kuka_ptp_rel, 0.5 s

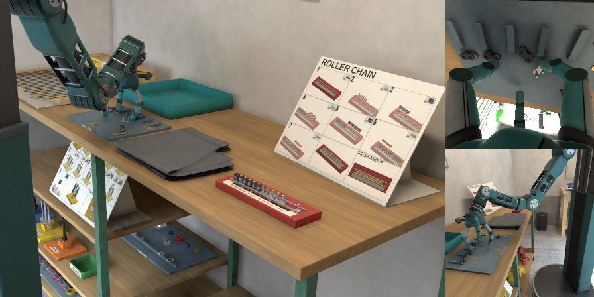R joints -12 33 81 28 -76 158, 584 189 37, -3 20 -98, -77 -63 -11, 79, tips 0 -48 153, 41 24 152, -41 24 153. Torso joints 655. Base. Camera -835 -966 551, 83 45 -33, 49 -87 3

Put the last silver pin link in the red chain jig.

PTP_REL {A1 -0.65, A2 0.98, A3 4.56, A4 -4.18, A5 -5.26, A6 3.01}
GRIP(62.9)
SET_thumb({thumb_x 0.0, thumb_y 10.9, thumb_z 0.0})
SET_index({index_x -7.9, index_y -4.8, index_z 0.0})
SET_middle({middle_x 8.0, middle_y -4.9, middle_z 0.0})
